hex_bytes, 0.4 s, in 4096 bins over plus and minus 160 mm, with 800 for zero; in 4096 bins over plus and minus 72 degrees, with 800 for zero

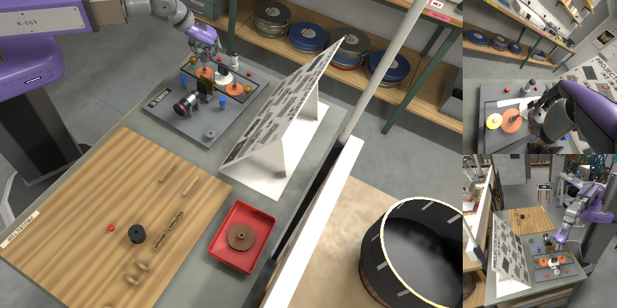R -38 718 862, 0 100 -1, 99 0 17, 24, tips 15 29 122, 23 67 122, 6 68 123, -8 29 64, -17 31 57. Base. Camera 842, 5 83 56, 100 -6 0

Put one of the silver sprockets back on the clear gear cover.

8AF8058E17FC8067EEE64800800800800800800800800800800800800800800800800800800
